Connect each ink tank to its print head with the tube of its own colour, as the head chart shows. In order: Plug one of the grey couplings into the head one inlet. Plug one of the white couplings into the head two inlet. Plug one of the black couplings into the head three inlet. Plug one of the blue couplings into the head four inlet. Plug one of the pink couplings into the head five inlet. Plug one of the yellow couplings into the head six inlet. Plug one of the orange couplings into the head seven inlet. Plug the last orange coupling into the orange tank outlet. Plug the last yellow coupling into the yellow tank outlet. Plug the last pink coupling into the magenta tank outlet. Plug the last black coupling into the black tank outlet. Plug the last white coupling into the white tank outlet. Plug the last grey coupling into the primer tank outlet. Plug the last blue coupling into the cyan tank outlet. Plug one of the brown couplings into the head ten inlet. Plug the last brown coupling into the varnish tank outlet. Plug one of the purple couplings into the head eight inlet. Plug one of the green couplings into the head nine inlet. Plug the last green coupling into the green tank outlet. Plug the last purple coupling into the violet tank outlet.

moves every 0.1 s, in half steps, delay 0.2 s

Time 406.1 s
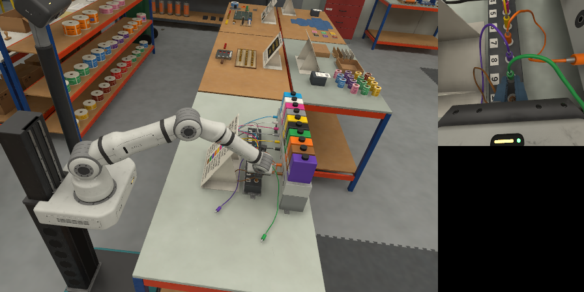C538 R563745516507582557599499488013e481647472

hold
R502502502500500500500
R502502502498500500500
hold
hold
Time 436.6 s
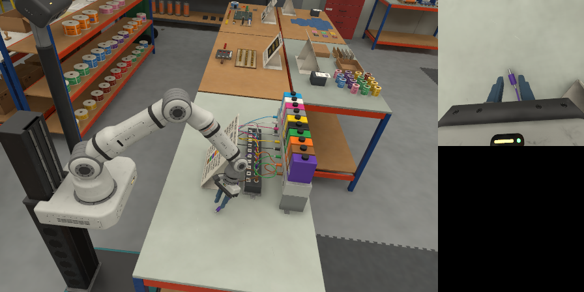C538 R516753469472594479438499578029e471628473

R502528506
R500530506
R500526502
R500520500
R500514500
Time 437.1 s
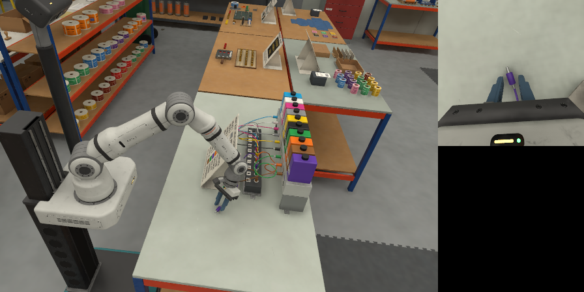C538 R516760471472594478437499578029e474633474

hold
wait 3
R500502500500500500471
hold
hold
hold
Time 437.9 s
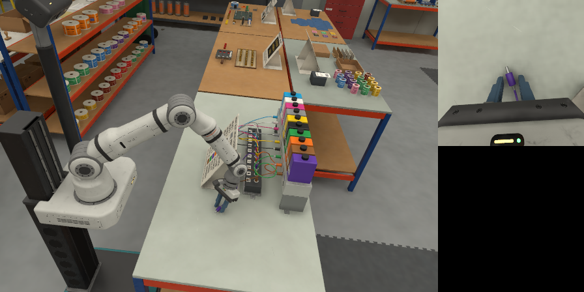C538 R516762471472594478437500578027e475634474

hold
hold
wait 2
R500492496
R502480488
R505456478
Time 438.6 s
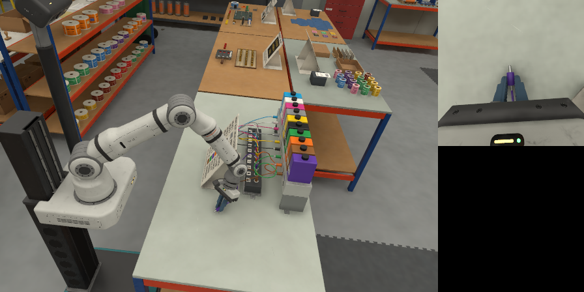C538 R516762471472594478437499578013e475634474

R507438468
R509434466500494500500
R511440468502490500500
R517454475504482498500
R523468483504474498500
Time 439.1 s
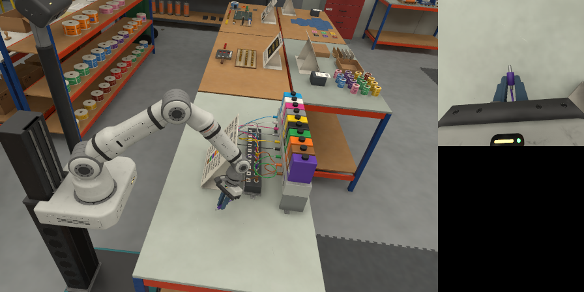C538 R518748464473594478435499576013e469625469

R524480489504470498500
R526486493506468498500
R528486493506464498500
R528486493504464496500
R528484495504464496500
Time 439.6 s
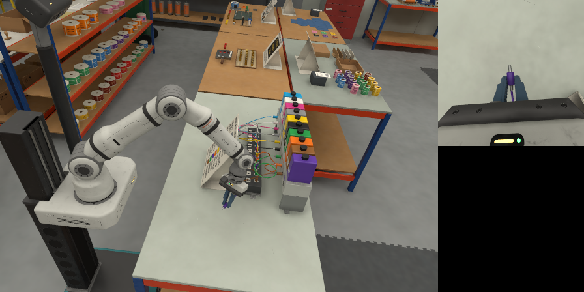C538 R524741460481595477417497556013e467622467

R528484495504464498500
R526484493502466498500
R526484493502466498500
R526482495502466498500
R526482493500466498500
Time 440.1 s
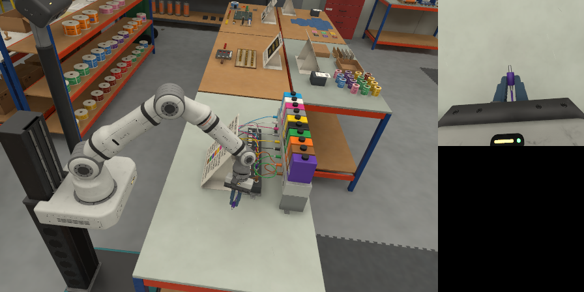C538 R532737458491596475403498526013e466620466

R528482493500464498500
R528480493500464498500
R526480493498464498500
R526480495498464498500
R526482497498466498500
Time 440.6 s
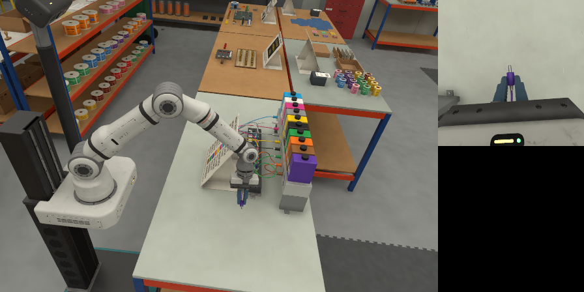C538 R539733456500597474400499496013e465619466

R526484497498466498500
R528488503498464500500
R530492509500464500500
R531500517500464500500
R531506519502466500500
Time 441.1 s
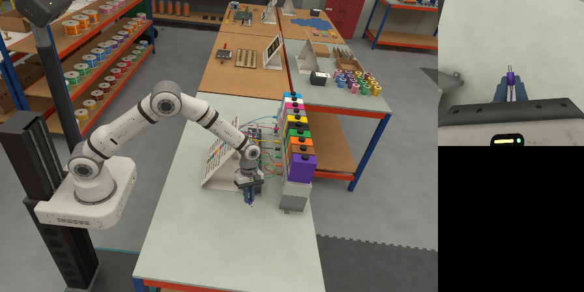C538 R546728455510596474407500463013e464618465

R531506521502466500500
R529506521502466500500
R529506523502464498500
R531506525500464498500
R533504525500464498500
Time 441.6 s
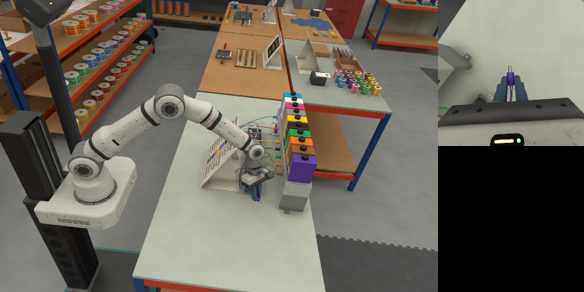C538 R555729460517596480424500435013e467621466

R531504523500464498500
R531504523498466496500
R531502523498466496500
R529502525498466496500
R529502527498466496500
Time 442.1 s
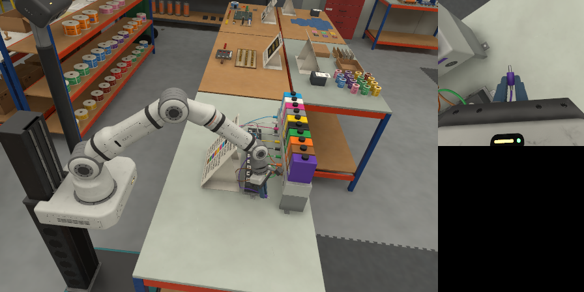C538 R564731467526596487452500412013e470626467

R533498537498466494500
R535496547498468494500
R532498559498474496500
R528498563498482496500
R518500551498490496500
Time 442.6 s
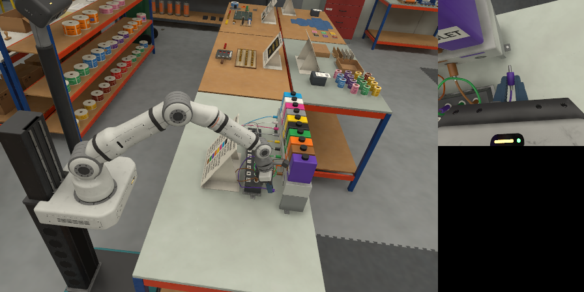C538 R572731475532594493479500402013e473630470

R509500532500496496500
hold
R500498502
R500498500
hold
